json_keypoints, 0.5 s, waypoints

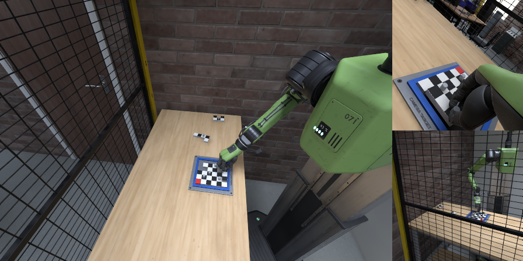R 226 -270 49, 9 4 -100, 100 3 9, 6, tips 16 37 124, 24 57 126, 6 59 125, -10 41 62. Base. Camera 519 211 803, -20 -71 -67, -96 27 0
{"arm": {"points": [215.0, -274.1, 168.1, 213.0, -270.1, 47.4, 239.3, -269.4, 49.9], "thumb": [15.5, 36.9, 124.2], "index": [24.0, 57.3, 125.7], "middle": [6.2, 59.4, 124.9], "ring": [-10.0, 41.2, 62.1]}, "base": [0.0, 0.0, 0.000]}

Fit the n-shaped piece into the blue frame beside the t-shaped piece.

{"arm": {"points": [215.3, -273.0, 156.3, 215.3, -269.3, 35.8, 237.7, -268.7, 37.9], "thumb": [15.4, 39.4, 123.1], "index": [23.2, 55.9, 125.6], "middle": [6.2, 58.0, 124.5], "ring": [-10.0, 41.3, 62.1]}, "base": [0.0, 0.0, -0.001]}
